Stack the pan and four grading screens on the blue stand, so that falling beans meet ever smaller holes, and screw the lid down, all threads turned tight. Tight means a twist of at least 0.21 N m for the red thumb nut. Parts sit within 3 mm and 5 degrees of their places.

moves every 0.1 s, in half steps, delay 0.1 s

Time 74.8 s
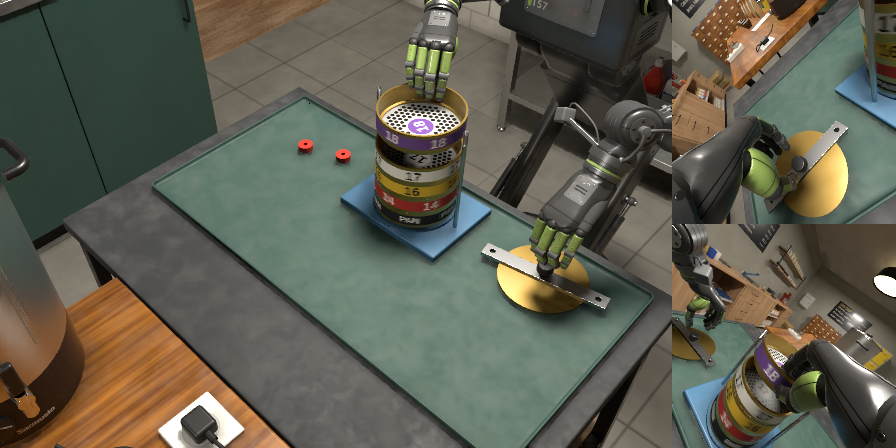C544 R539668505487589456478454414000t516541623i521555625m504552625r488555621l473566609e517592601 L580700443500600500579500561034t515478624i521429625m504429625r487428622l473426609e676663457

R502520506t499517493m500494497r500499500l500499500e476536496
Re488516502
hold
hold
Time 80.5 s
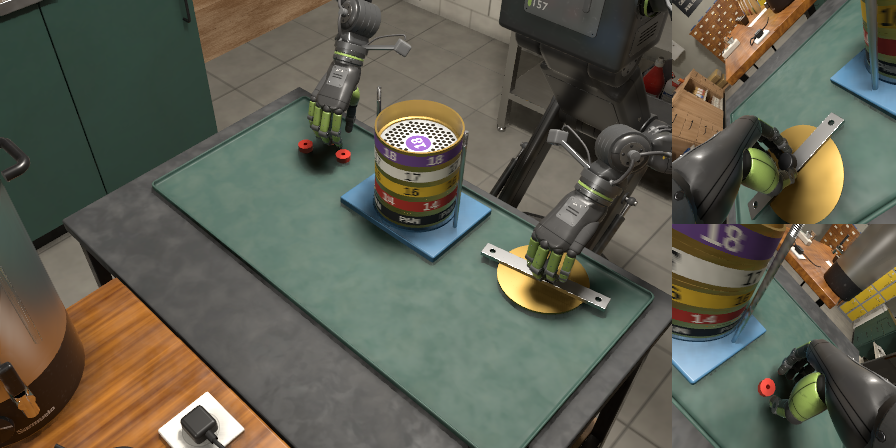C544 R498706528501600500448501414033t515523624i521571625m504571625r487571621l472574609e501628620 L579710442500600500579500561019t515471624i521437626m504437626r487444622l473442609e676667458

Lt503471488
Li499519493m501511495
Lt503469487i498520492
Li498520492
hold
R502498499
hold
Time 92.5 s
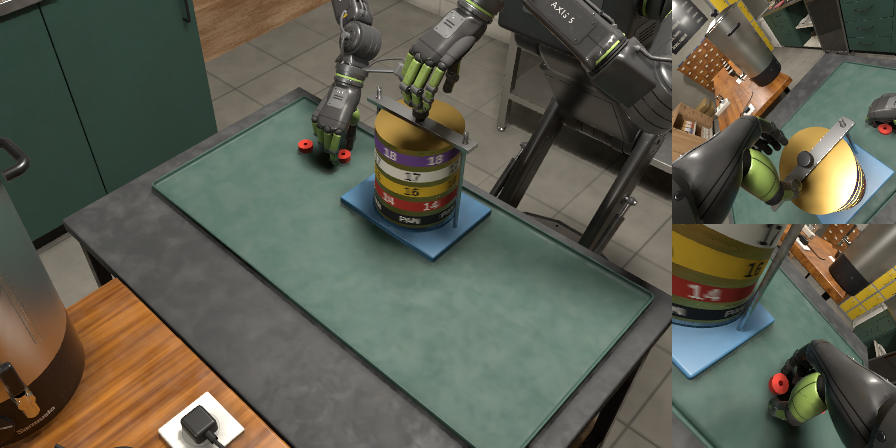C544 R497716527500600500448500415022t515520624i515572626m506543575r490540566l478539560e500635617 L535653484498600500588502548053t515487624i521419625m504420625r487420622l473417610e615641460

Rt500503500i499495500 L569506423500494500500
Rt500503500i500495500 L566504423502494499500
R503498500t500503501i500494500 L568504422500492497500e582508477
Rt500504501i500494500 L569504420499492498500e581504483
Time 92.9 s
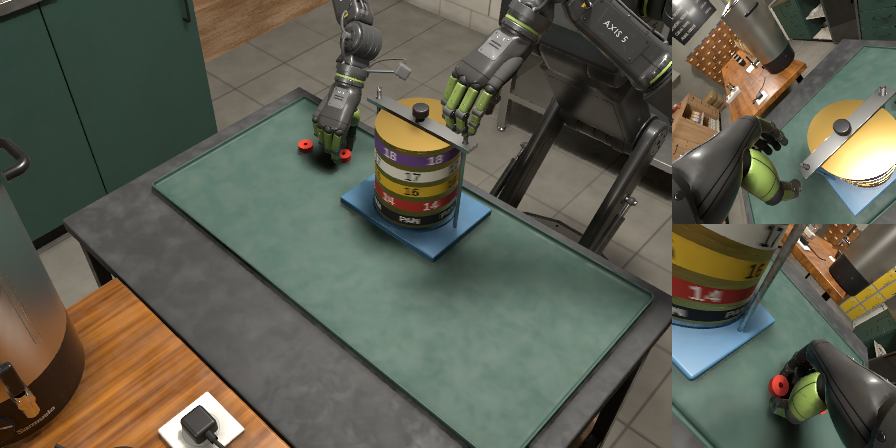C544 R498716527500600500448500415017t515524624i515567626m506543575r490540566l478539560e500635617 L549654468498600500585501553053t515487624i521419625m504420625r487420622l473417610e631645453

Rt500501500i500497499 L569502420500492500500
Rt501506498i501493498m500500498l501500499 L568502422500492500500
Rt501512496i502488496m500500497r500500497l501500497 L569506420499492498500
Rt501515496i502486496 L564504427499492498500
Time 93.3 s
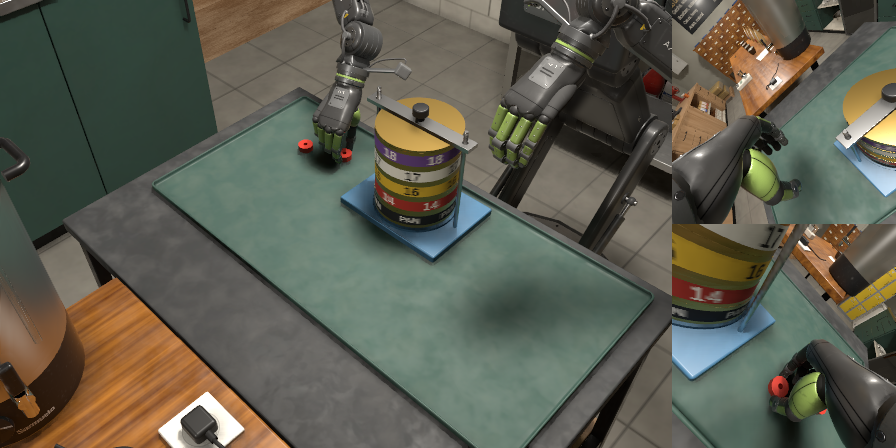C544 R498716527500600500448500415015t515524625i515564626m506543574r490540566l478539560e500635616 L563655450499600500582501558053t515487624i521419625m504420625r487420622l473417610e649646450

Rm500500497r500500497 L559504434500494500500
Rt501515497i502485496m500500497r500500497l501501497 L546502449500496500500
Rm500500497 L532500469499496498500
Rm500500497r500500497 L516498485
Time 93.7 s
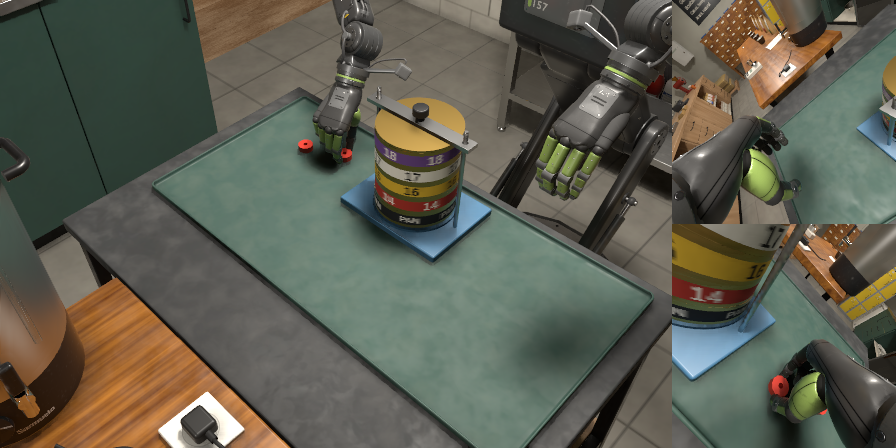C544 R498716527500600500448500415013t515525624i515564625m506543571r490540563l479539557e500635616 L575656437499600500579501561053t515487624i521419625m504420625r487420622l473417610e661647451

Rm500500497r500500497l500500498
hold
Rm500500497r500501498l500500498
hold
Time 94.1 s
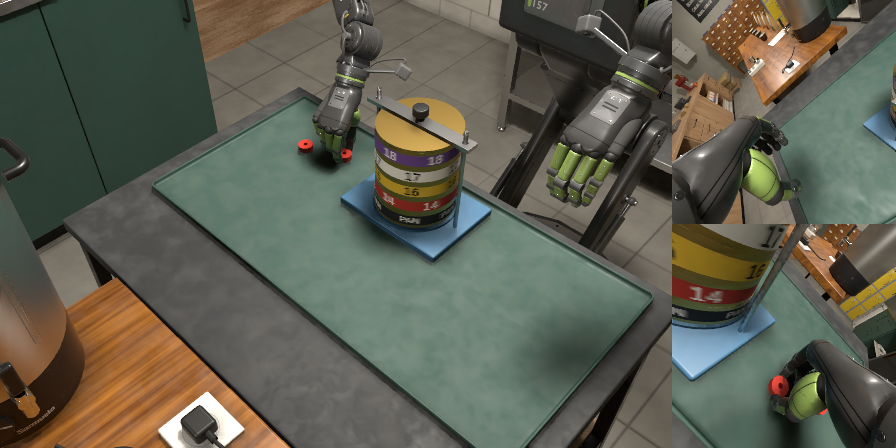C544 R498716527500600500448500415013t515525624i515564626m506544567r490540559l479540553e500635616 L578657433500600500578500562053t515487624i521419625m504420625r487420622l473417610e663647451

Rm500500497r500501499l500501499
hold
R500498503m500501498r499501499l500501499 L498498504
hold
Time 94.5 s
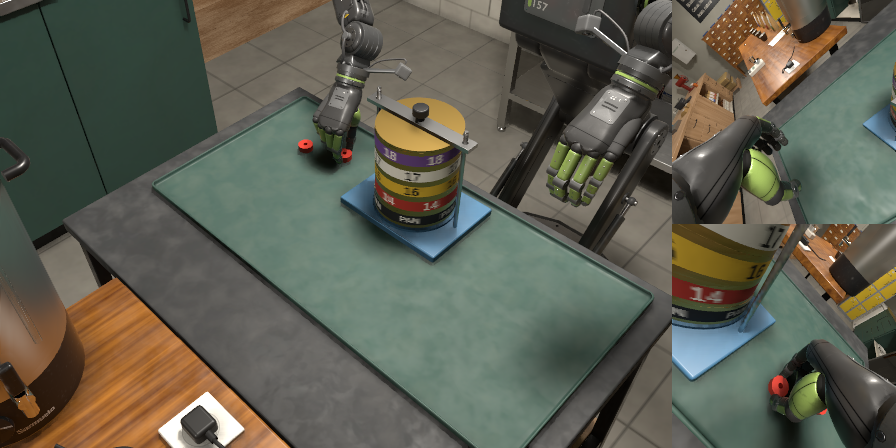C544 R498716527500600500448500415013t515525624i515564626m506544564r491541557l479540552e500635616 L578657433500600500578500562053t515487624i521419625m504420625r487420622l473417610e663647451

hold
Rr500501499l500501499
hold
R501496502
R501490502
R501478502
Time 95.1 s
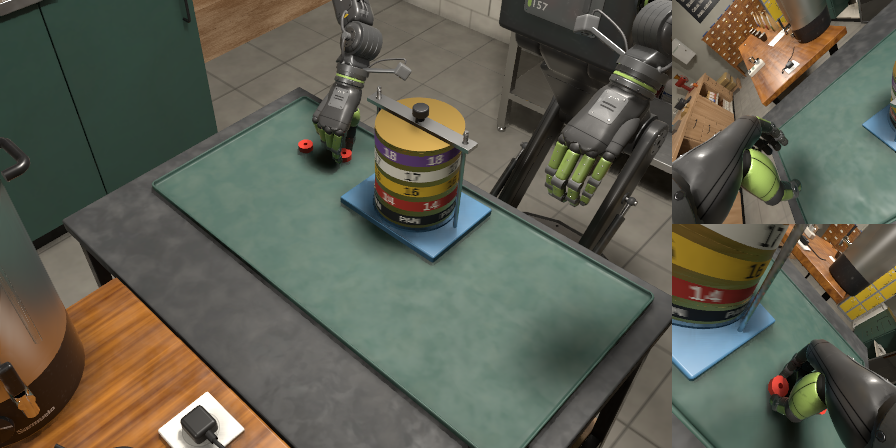C544 R498716527500600500448500415014t515525624i515564626m506545563r490542556l478542551e500634617 L577657434500600500578500562053t515487624i521419625m504420625r487420622l473417610e662647451

R503458500
R503438500500498500500e505464506
R504416499500492500500e509450511
R506402495500488500500e511446514
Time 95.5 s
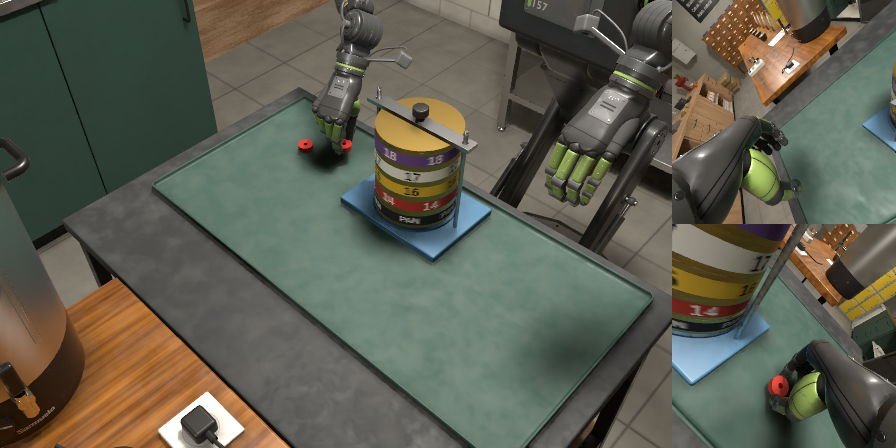C544 R498708527500600500448500415014t515525624i515564626m506545563r490542556l478542551e501630618 L577657434500600500578500562053t515487624i521419625m504420625r487420622l473417610e662647451

R509394492500484500500
R510390490500482500500
R509388492500482500500
R511388494500482500500e515460509
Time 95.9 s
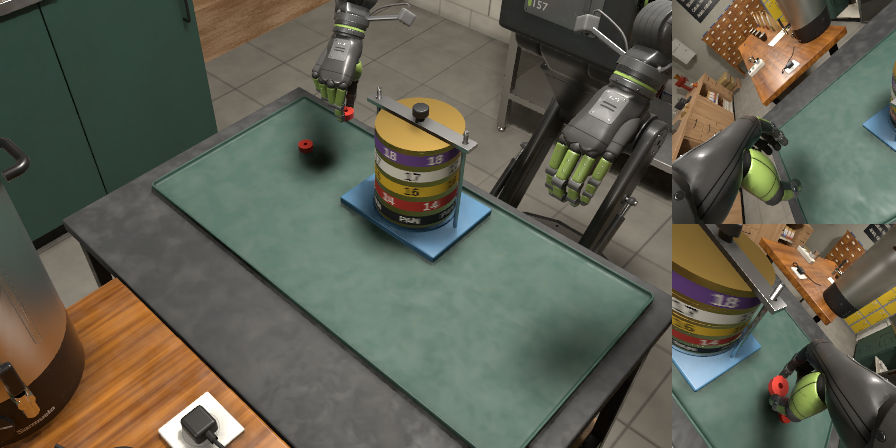C544 R499686525499600500458500409014t515525624i515564626m506545563r490542556l478542551e504620622 L577657434500600500578500562053t515487624i521419625m504420625r487420622l473417610e662647451

R512388490502482499500e514460499
R517390483502480499500e511464486
R527398470500478500500e510466471
R541414456500478500500e509466454
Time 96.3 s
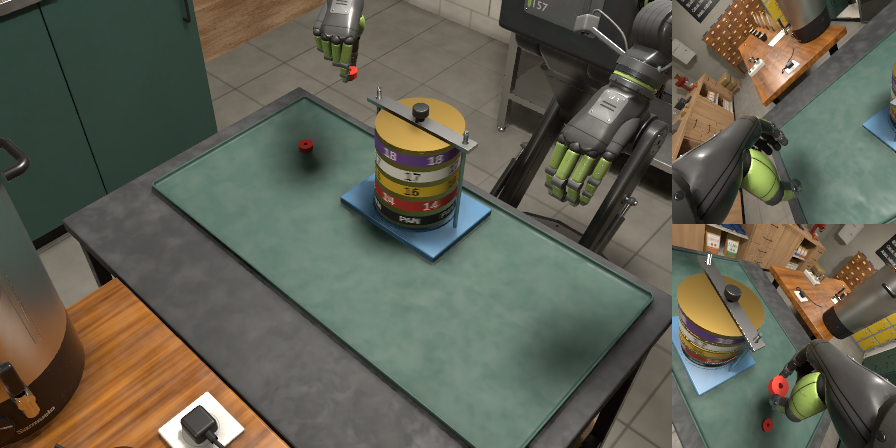C544 R502662522500600500471500404014t515525624i515564626m506545563r490542556l478542551e507611622 L577657434500600500578500562053t515487624i521419625m504420625r487420622l473417610e662647451

R556444439500478500500e508472434
R567470424500480500500e508478421
R572492421500482500500e511484416
R575498424499482498500e514488416
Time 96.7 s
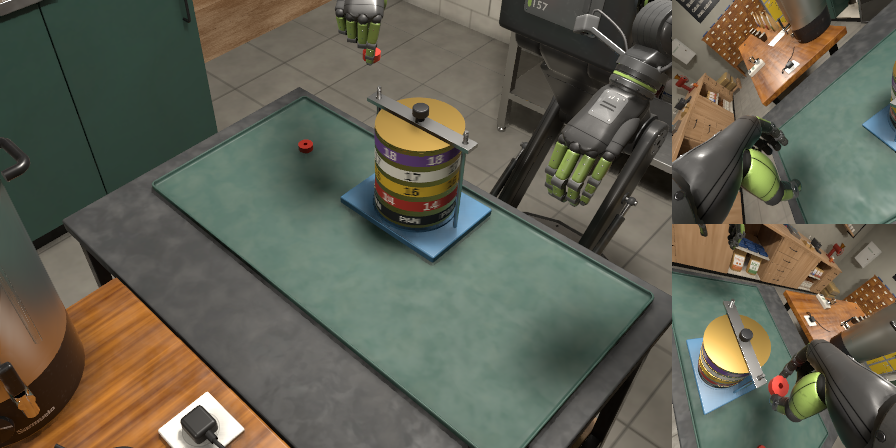C544 R513650509499600501487500401014t515525624i515564626m506545563r490542556l478542551e509605609 L577657434500600500578500562053t515487624i521419625m504420625r487420622l473417610e662647451

R576502422499482498500e519494415
R576504422500482500500e522498410
R576504420500482500500e528502408
R575504421497482500500t500515496r500501500e532506412
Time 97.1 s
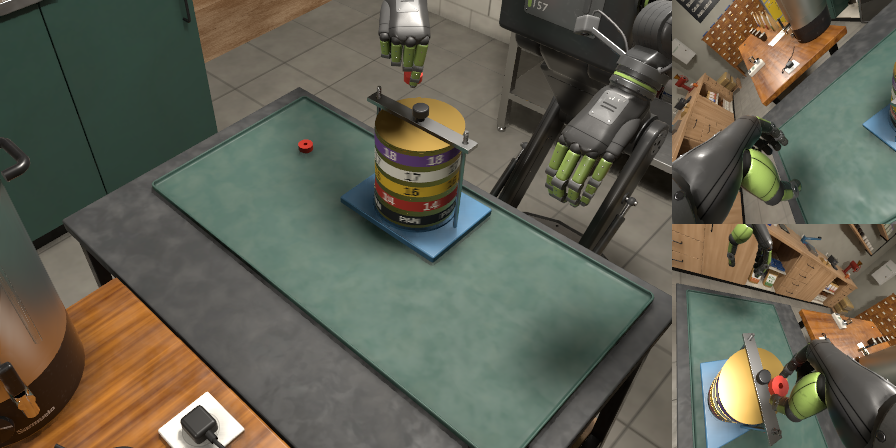C544 R529650492500600501500501400014t515525624i515564626m506545563r490542556l478542551e513603590 L577657434500600500578500562053t515487624i521419625m504420625r487420622l473417610e662647451

R570506427497484500500e534512418
R562508439497486500500e531514428
R541516462498490501500
R520520481
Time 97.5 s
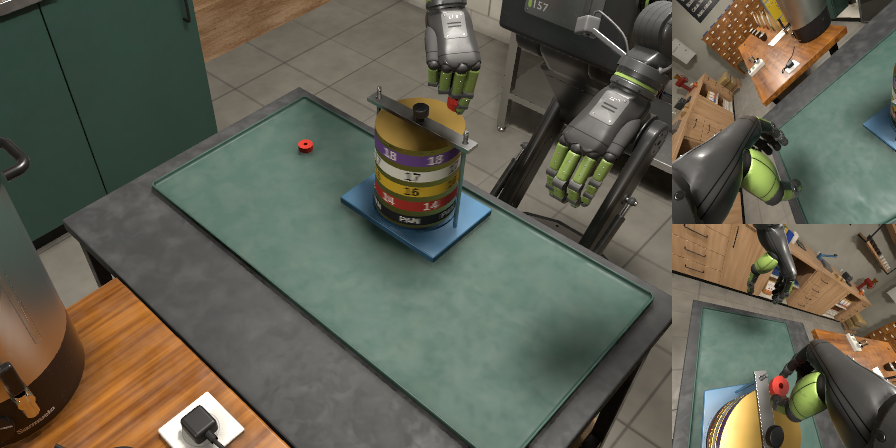C544 R544652475500600501513501401014t515526624i515564626m506545563r490543556l478542551e520605572 L578657433500600500578500562053t515487624i521419625m504420625r487420622l473417610e662647451

R506514495499498498500
hold
hold
hold
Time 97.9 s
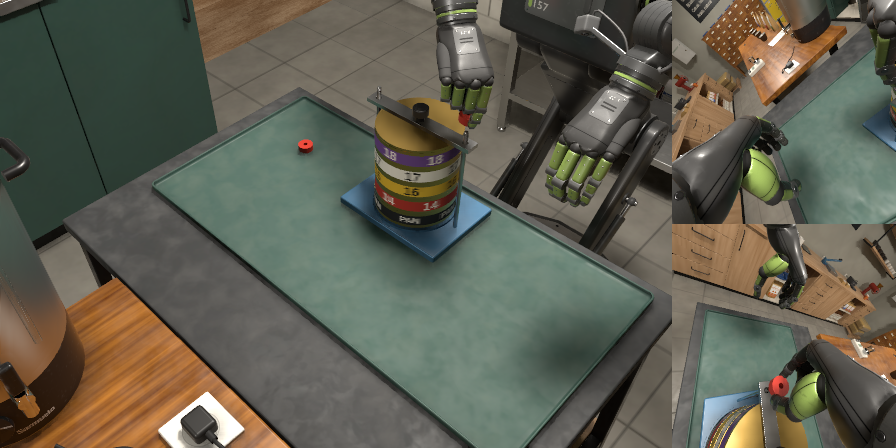C544 R547655472500600501515501401014t514526624i515564626m506545563r490543556l478542551e521607569 L577657434500600500578500562053t515487624i521419625m504420625r487420622l473417610e662647451

R503496503
hold
R500500503
R498504501
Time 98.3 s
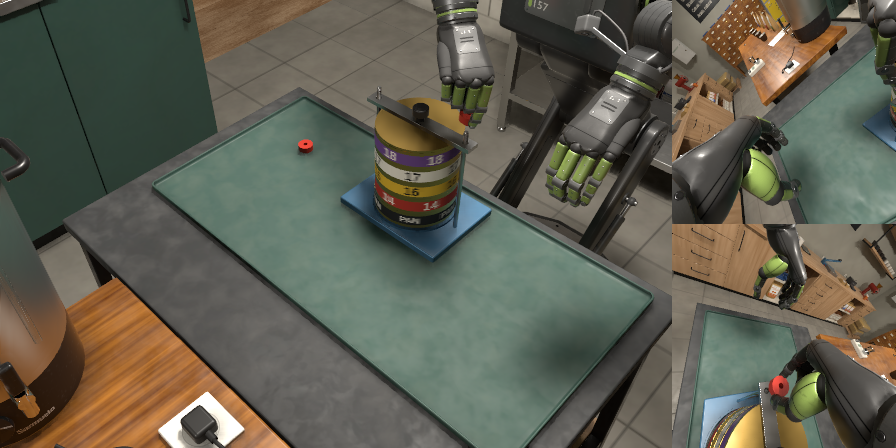C544 R547655472500600500515500401014t514526624i515564626m506545563r490543556l478542551e521607569 L578657434500600500578500562053t515487624i521419625m504420625r487420622l473417610e662647451

R499508498
R500510497
R500508500
hold
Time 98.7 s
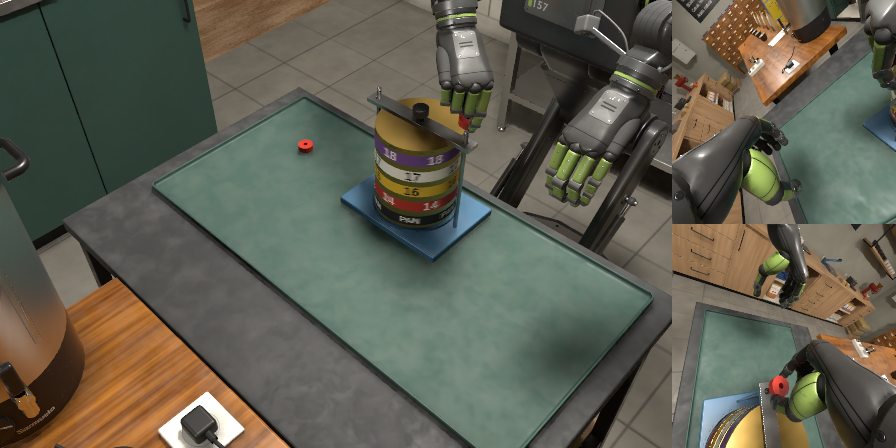C544 R547657471500600500515500401014t514526624i515564626m506545563r490543556l478542551e521608568 L577657434500600500578500562053t515487624i521419625m504420625r487420622l473417610e662647451

hold
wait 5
R498498504
R498500504
R498502504
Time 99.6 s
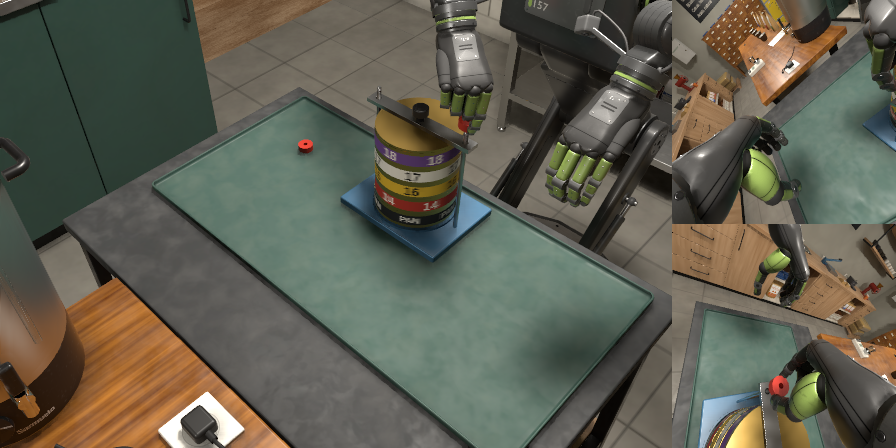C544 R547658471500600500515500401014t514526624i515564626m506545563r490543556l478542551e521608568 L577657434500600500578500562053t515487624i521419625m504420625r487420622l473417610e662647451

R501506504
R503508503
R501508502
R501510502
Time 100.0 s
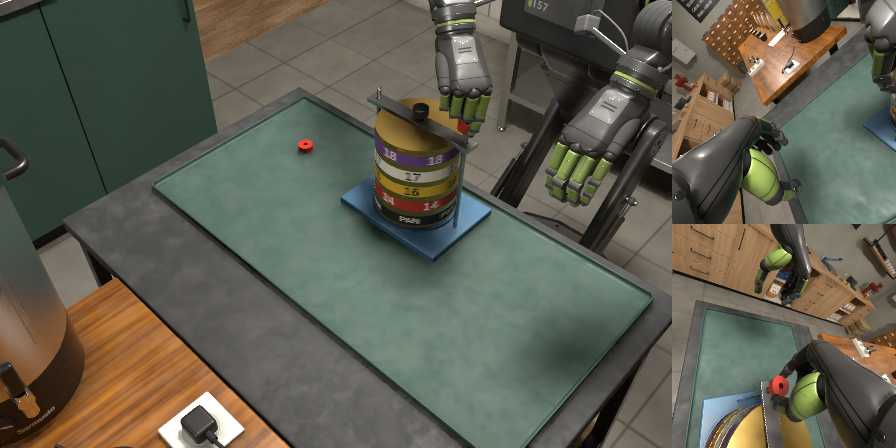C544 R547659471500600500515500401014t514526624i515564626m506545563r490543556l478542551e520609568 L577657434500600500578500562053t515487624i521419625m504420625r487420622l473417610e662647451

R500510503
R501510504
R499510506
R499508506
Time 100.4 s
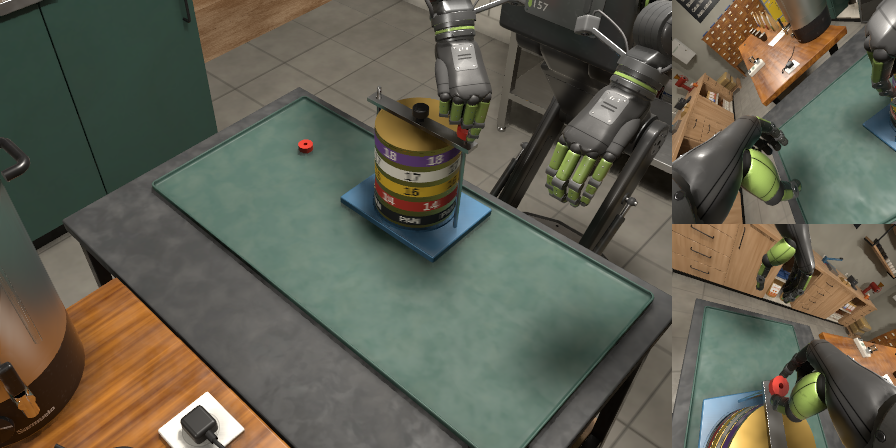C544 R547662471500600500515500401014t514526624i515564626m506545563r490543556l478542551e520610568 L577657434500600500578500562053t515487624i521419625m504420625r487420622l473417610e662647451

R500508503
hold
R501498504
hold
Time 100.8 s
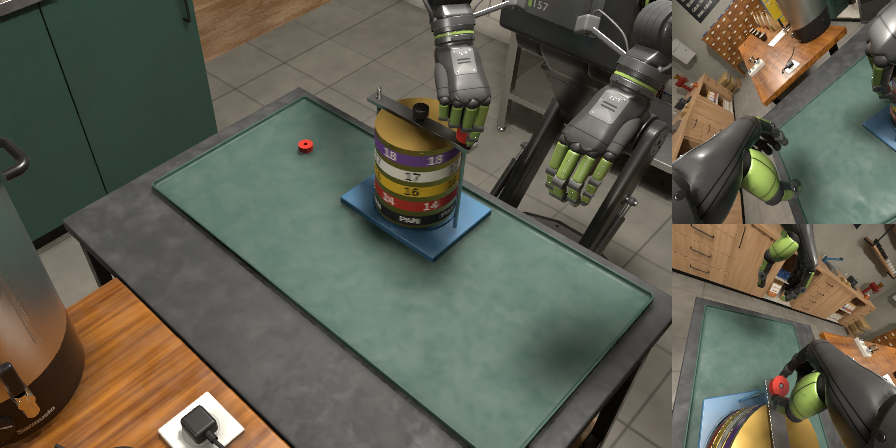C544 R547663471500600500515500401014t514526624i515564626m506545563r490543556l478542551e520610568 L578657434500600500578500562053t515487624i521419625m504420625r487420622l473417610e662647451

R500498503
Rt502514496i502486495
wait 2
R498498504500528500500
R498498504500556500500
R499496506498574501500
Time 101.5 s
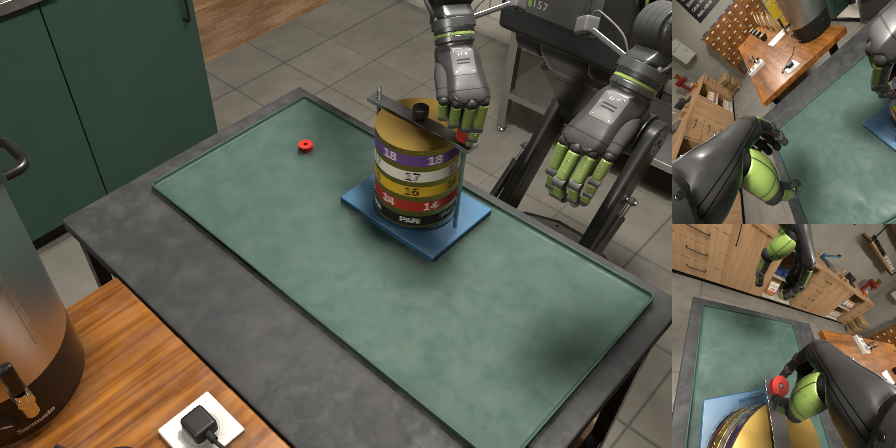C544 R546663471500600501507500400014t515525624i515564625m506545563r490543556l478542551e521609568 L577657434500600500578500562053t515487624i521419625m504420625r487420622l473417610e662647451

R498496507498582501500e566436480
R497498505500574500500
R497498505500556500500
R497496505500532500500
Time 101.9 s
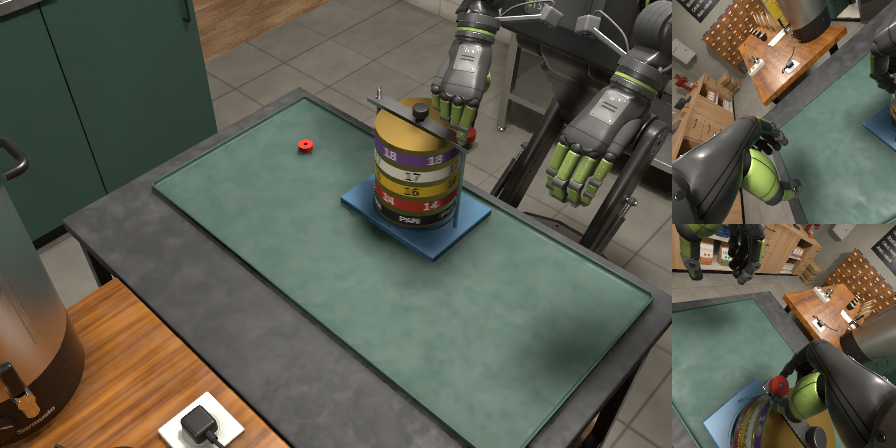C544 R546663471500600500454500411014t515526624i515564625m506545563r490543556l478542551e532596565 L578657433500600500578500562053t515487624i521419625m504420625r487420622l473417610e662647451

hold
hold
hold
Rt500512497i502489497
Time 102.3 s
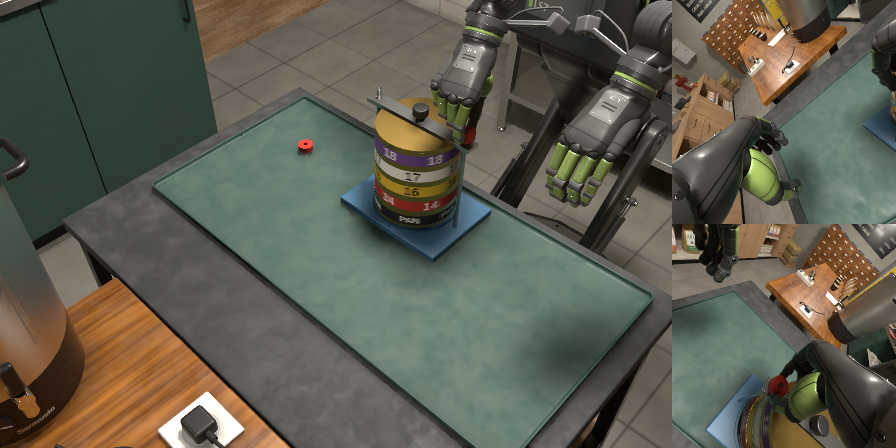C544 R546663472500600500442500419014t516526624i515564625m506545563r490543556l478542551e535595563 L577657433500600500578500562053t515487624i521419625m504420625r487420622l473417610e662647451

Rt500504499i501496499
Rt500499500i500501500
Rt500497500i500503500
Rt500495500i500505500
R501498504t499488500i500515500m500499505r500499504l500499501
Rt499491500i500512500m500500506l501498505
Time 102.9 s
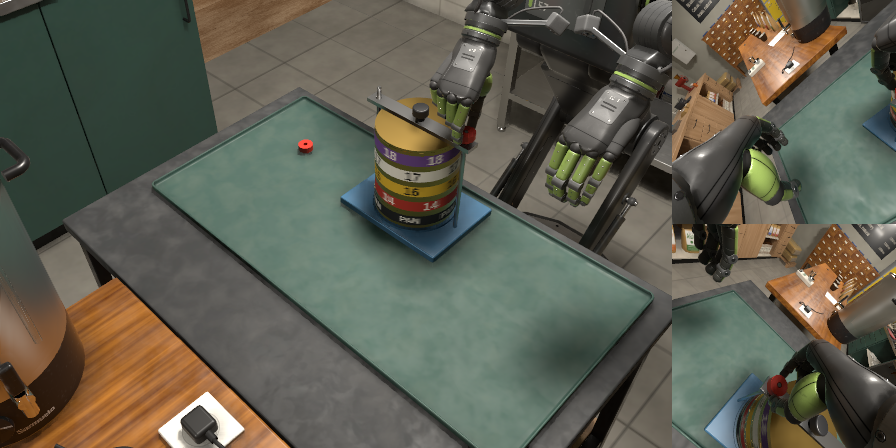C544 R545663472500600500442500419018t516522624i515567625m506545563r490543556l478542551e535595563 L577657434500600500578500562053t515487624i521419625m504420625r487420622l473417610e662647451

Rt499495500m500500506r500497504l500498504
Rm500500506r500499505l501498504
Rm500499505r500499505l500499505
R500496503m500499504
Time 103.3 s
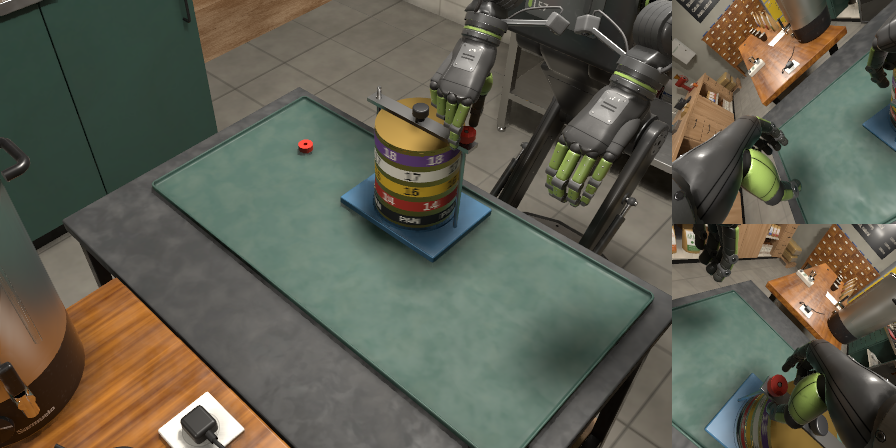C544 R546663472500600500442500418032t515514624i515579625m506544570r490540561l478539555e535595563 L577657434500600500578500562053t515487624i521419625m504420625r487420622l473417610e662647451

R500480503m500500502
R498460507r500500501
R483454527r500500501e494478528
R464458548
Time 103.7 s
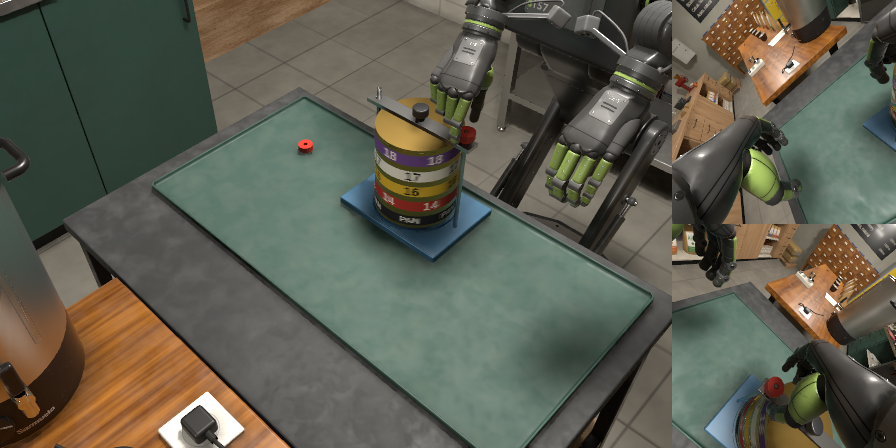C544 R546659472500600500442500418032t515514624i515579625m506543574r490540565l478539559e535594564 L577657433500600500578500562053t515487624i521419625m504420625r487420622l473417610e662647451

R448472566500498500500
R437490577
R431500582500498500500e454496579
R432498581
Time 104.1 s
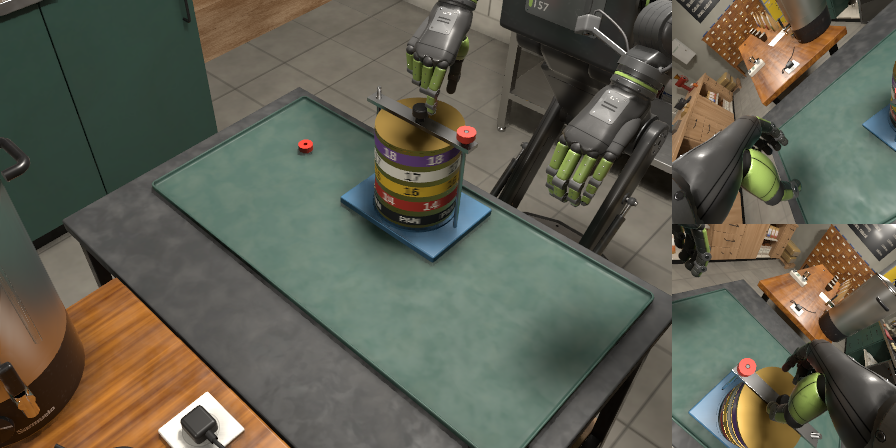C544 R535654484500600500443500418032t515514624i515579625m506544574r490540566l478539559e528590578 L578657434500600500578500562053t515487624i521419625m504420625r487420622l473417610e662647451

R433496583
R432498581500498500500
R431500580e469518585
R432506581503498500500e475520583
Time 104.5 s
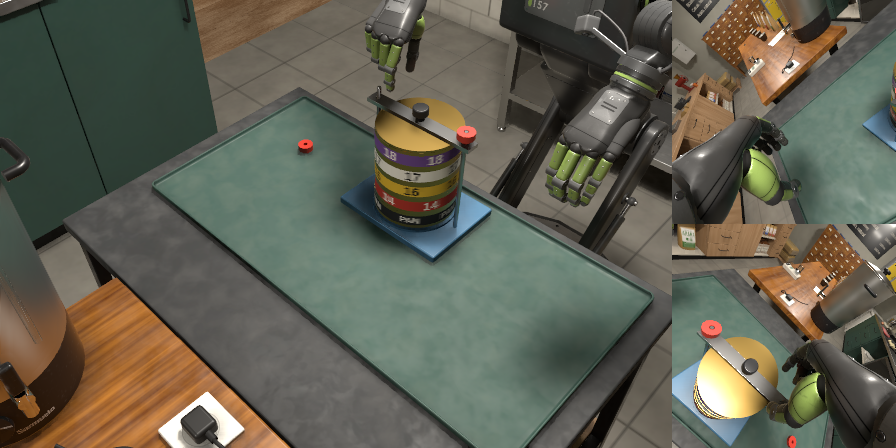C544 R521654501500600499444499417032t515514624i515579625m506544574r490540566l478539559e518592597 L578657434500600500578500562053t515487624i521419625m504420625r487420622l473417610e662647451

R435516576e475528574
R435530569500498500500e475536567
R439548558e470552558
R441562551500498500500e467566548
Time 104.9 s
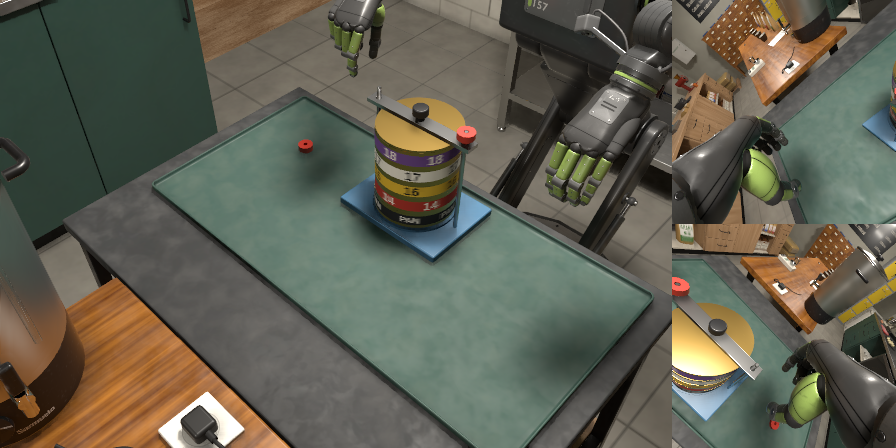C544 R506658517500600500445500416032t515514624i515579625m506544574r490540566l478539559e513598614 L577657434500600500578500562053t515487624i521419625m504420625r487420622l473417610e662647451

R446572544e472564538
R449578542e475568536
R452582539501498502500e480566529
R449582536
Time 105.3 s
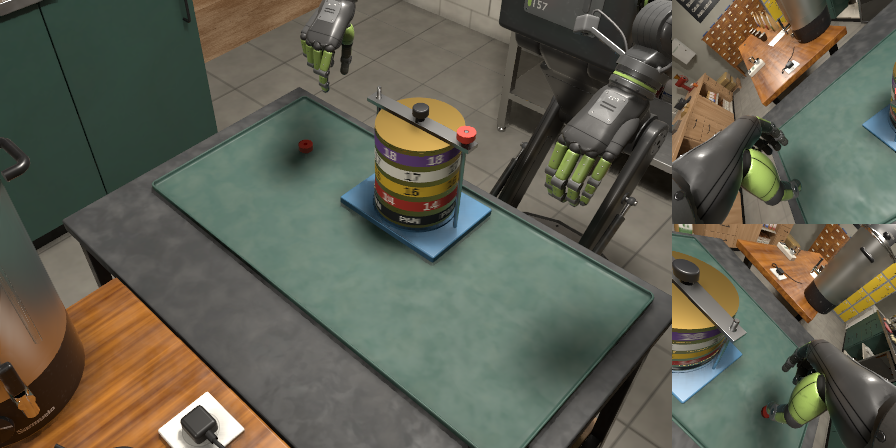C544 R495671526500600500446500416032t515514624i515579625m506544574r490540566l478539559e507612624 L577657434500600500578500562053t515487624i521419625m504420625r487420622l473417610e662647451

R451580535498498501500e488560523
R453580534e489558522
R460582530
R469576522
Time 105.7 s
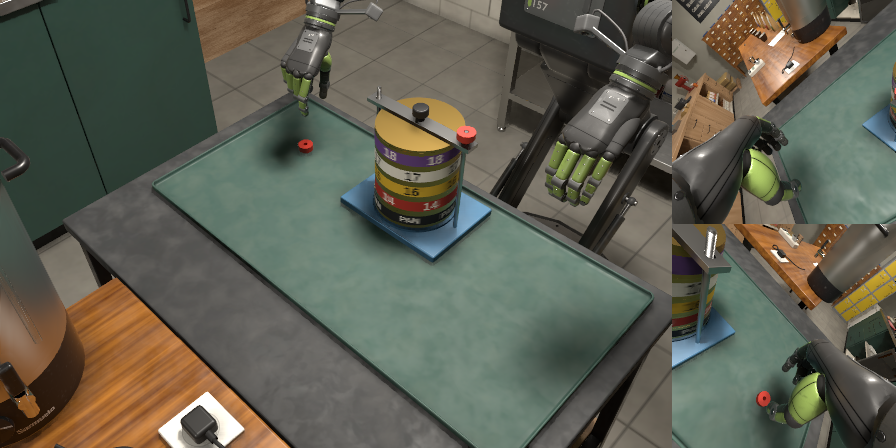C544 R483691534500600500447500415032t515514624i515579625m506544574r490540566l478539559e504625630 L577657434500600500578500562053t515487624i521419625m504420625r487420622l473417610e662647451

R481560515500500500500
R494538505
R500516500
hold
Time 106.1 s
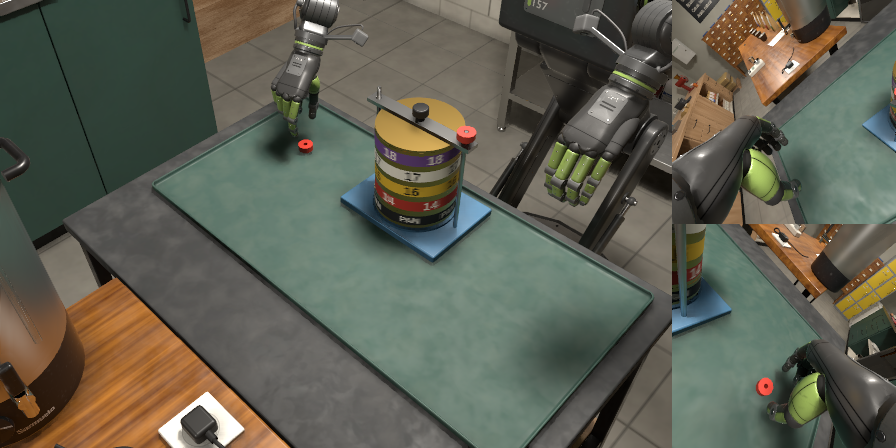C544 R478705538500600500448500415032t515514624i515579625m506544574r490540566l478539559e503631630 L577657434500600500578500562053t515487624i521419625m504420625r487420622l473417610e662647451

hold
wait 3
R503498500
hold
R503498500
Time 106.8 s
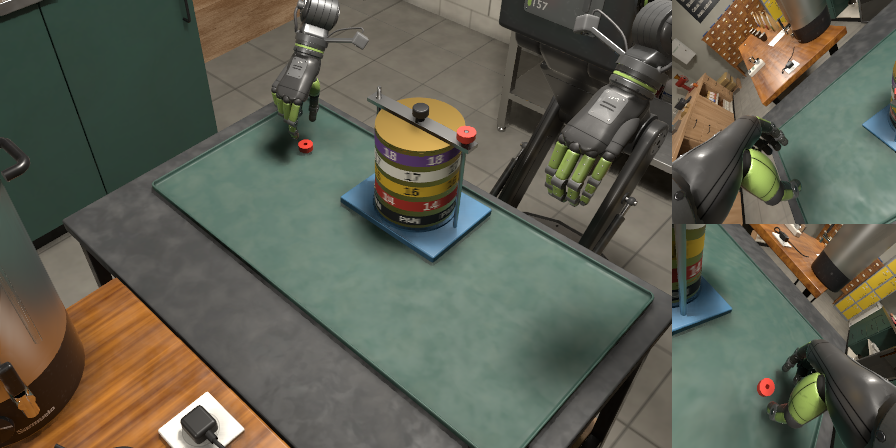C544 R478705537500600500447500415032t515514624i515579625m506544574r490540566l478539559e503631629 L577657434500600500578500562053t515487624i521419625m504420625r487420622l473417610e662647451

hold
hold
R503514500500498500500
R502530499
R502538499e495528491
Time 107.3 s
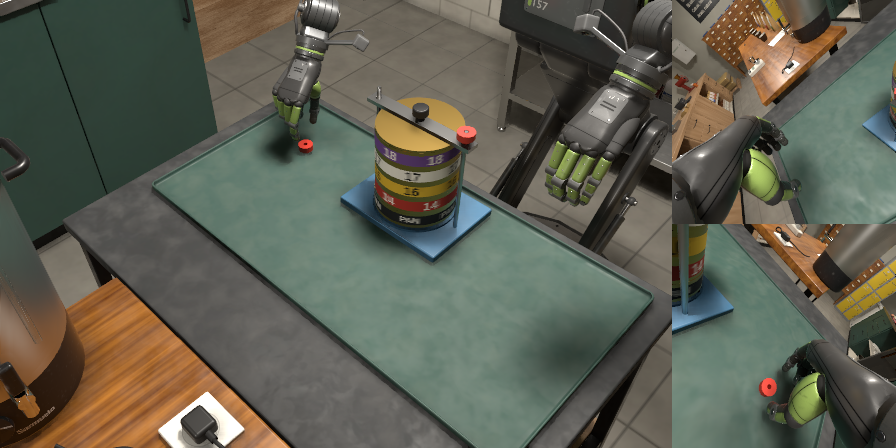C544 R479707537500600500448500414032t515514624i515579625m506544574r490540566l478539559e503631629 L577657434500600500578500562053t515487624i521419625m504420625r487420622l473417610e662647451

R502538499500500500500
R501532502
R503522500
R503512500
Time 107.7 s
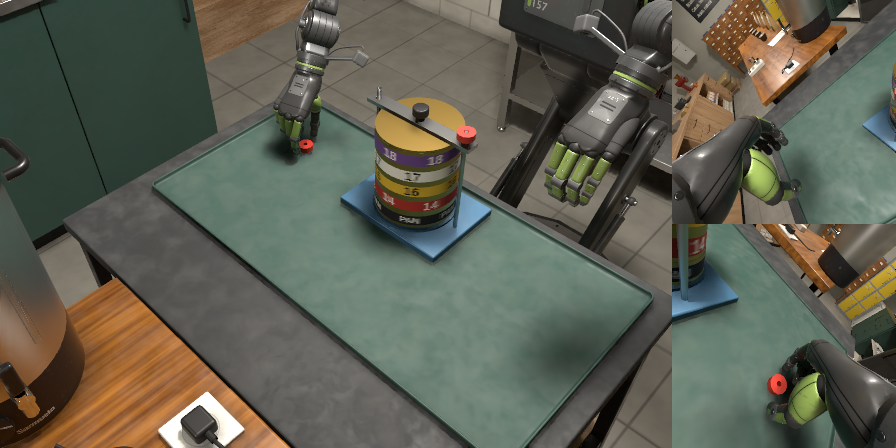C544 R478715537500600500448500414032t515514624i515579625m506544574r490540566l478539559e502636627 L577657434500600500578500562053t515487624i521419625m504420625r487420622l473417610e662647451

R501502502
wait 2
Rt500505500i500495500
hold
Rt500505500i500495500
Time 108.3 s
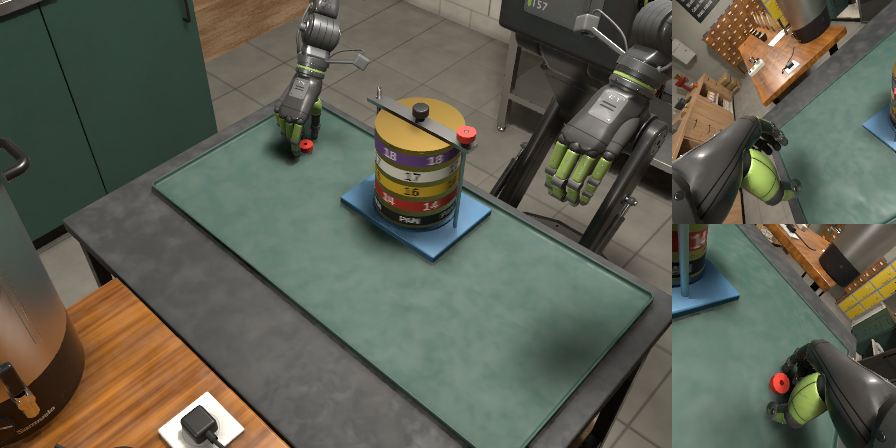C544 R478716537500600500448500414031t515515624i515578625m506544574r490540566l478539559e502637627 L577657434500600500578500562053t515487624i521419625m504420625r487420622l473417610e662647451

Rt500504500i500495500
Rt500503500i500495500
Rt500503500i500495500
Rt500503500i500495500
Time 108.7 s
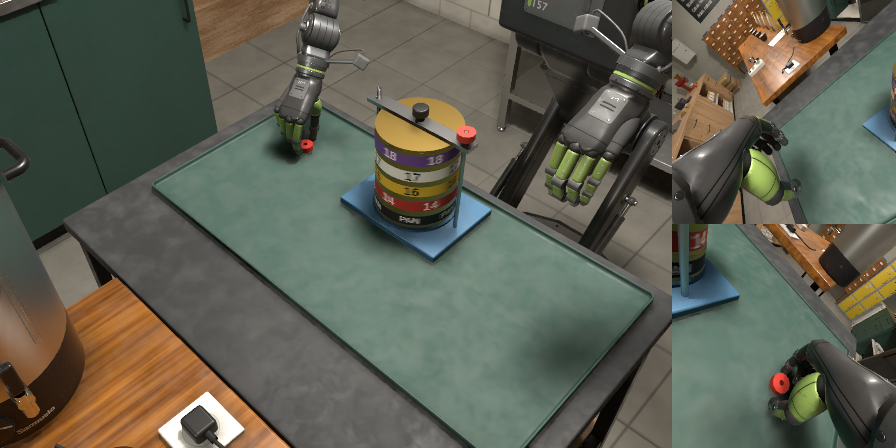C544 R478716537500600500448500414022t515521624i516572625m506544574r490540566l478539559e502637627 L577657434500600500578500562053t515487624i521419625m504420625r487420622l473417610e662647451

Rt500504500i500495500
Ri500495500
Rt500504500i500495500
Rt499501500i499499500
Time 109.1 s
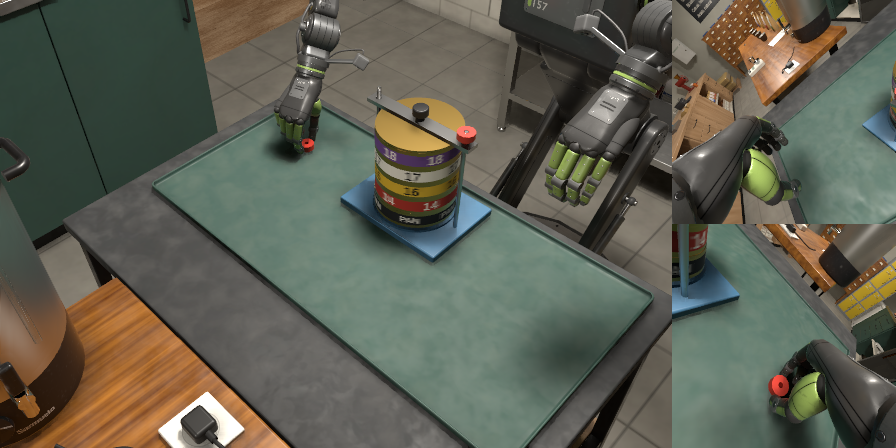C544 R478716537500600500448500414016t515524624i516567626m506544574r490540566l478539559e502637627 L577657434500600500578500562053t515487624i521419625m504420625r487420622l473417610e662647451

Rt500504499i500495498
Rt500510498i501489497m500500497r500500497l501501498
Rt501514497i502485496
Ri502487496m500500497r500500497l501501497
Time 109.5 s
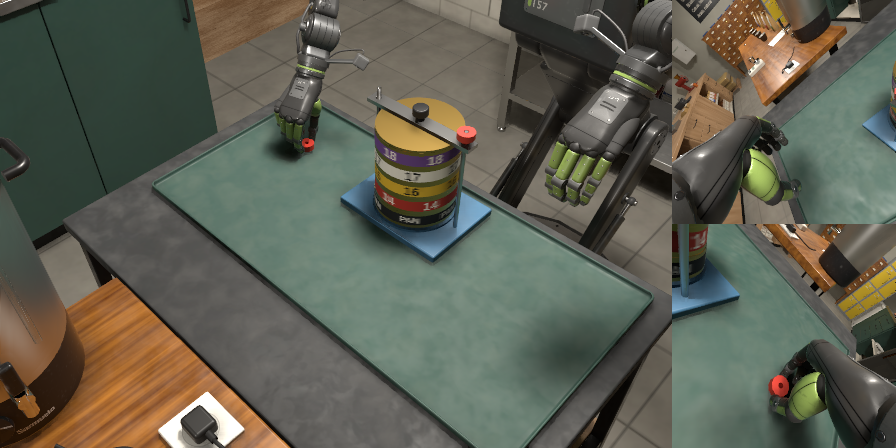C544 R478716537500600500448500414014t515525624i515565625m506544573r490540565l478539559e502637627 L577657434500600500578500562053t515487624i521419625m504420625r487420622l473417610e662647451

Rt501515496i502486496m500500497r500500497
Rm500500497r500500497l500500498
Rm500500497r500500497l500500498
Rm500500497r500500497l500500498
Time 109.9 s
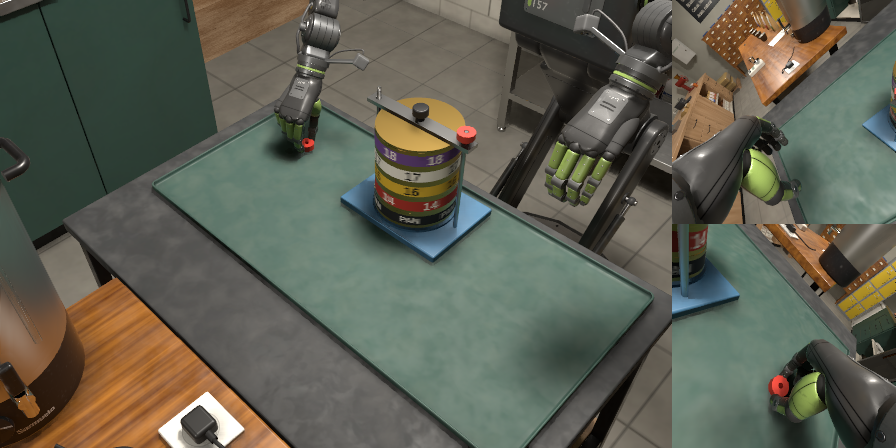C544 R478716537500600500448500414013t515526624i515564625m506544569r490540561l479540556e502637627 L577657434500600500578500562053t515487624i521419625m504420625r487420622l473417610e662647451

R501496502
R501490502m500500497r500501497l500501498
R501480502
R503460497m500500497l500501498
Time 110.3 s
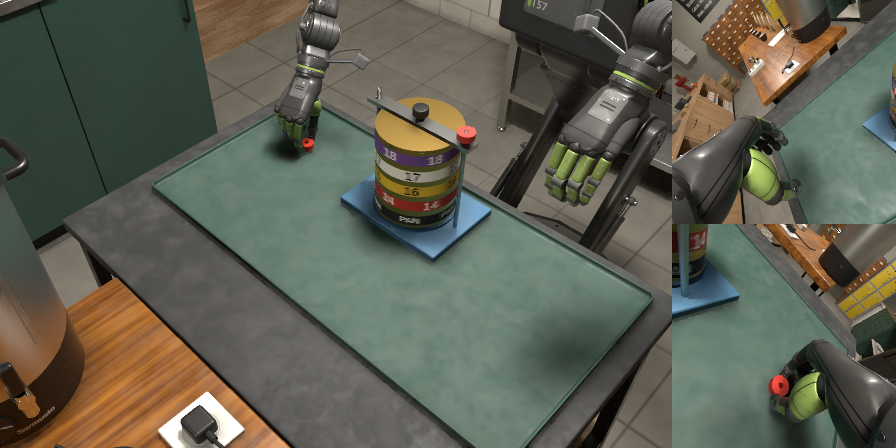C544 R478716537500600500448500414013t515526624i515564625m507544566r490540558l479540553e502637627 L577657434500600500578500562053t515487624i521419625m504420625r487420622l473417610e662647451

R507440496500498500500
R515422490500490500500m500501498r499501499l500501499
R525412483500482500500e504462499
R532406476500476500500
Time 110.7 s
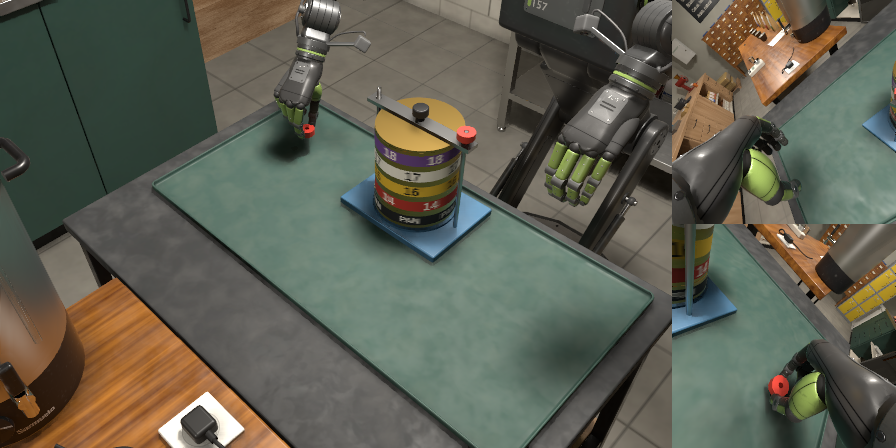C544 R480704535500600500451500413013t515526624i515564625m507544563r490541557l478541552e503633629 L577657434500600500578500562053t515487624i521419625m504420625r487420622l473417610e662647451

R534402472500474500500
R534402472502474499500
R536402471502474499500
R536404471500476500500e504464476
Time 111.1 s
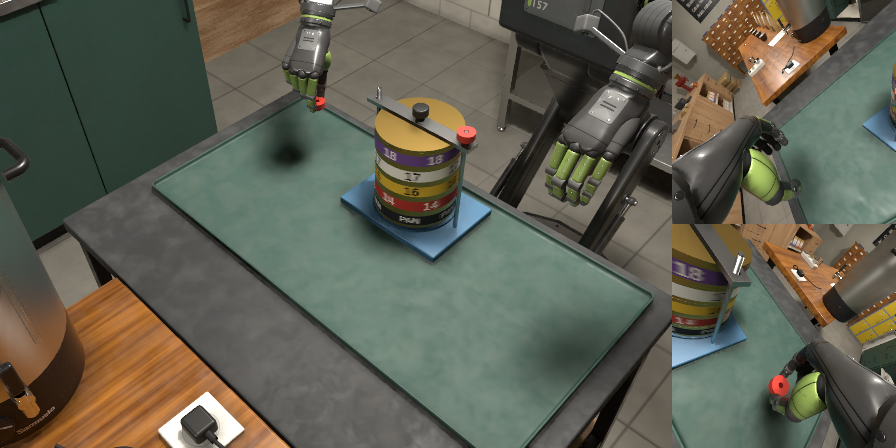C544 R487684530500600500468500405014t515526624i515564625m507545563r490542556l478542551e503625628 L577657434500600500578500562053t515487624i521419625m504420625r487420622l473417610e662647451

R534406469500478500500e504462471
R540408467500478500500e505464465
R548412464500476500500
R557426459500470500500
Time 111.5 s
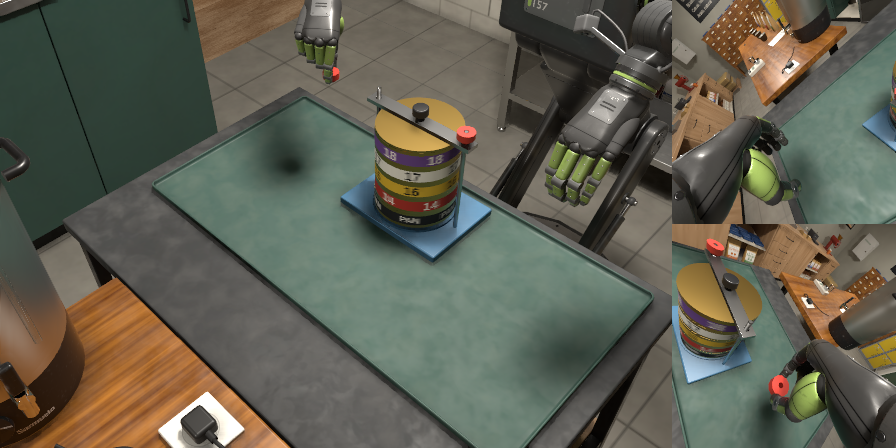C544 R494664523500600500485500401014t515526624i515564625m507545563r490542556l478542551e504617622 L577657434500600500578500562053t515487624i521419625m504420625r487420622l473417610e662647451

R563442454500468500500
R568470450500470500500
R565492453500476500500e504488445
R546510465500484500500e502494462
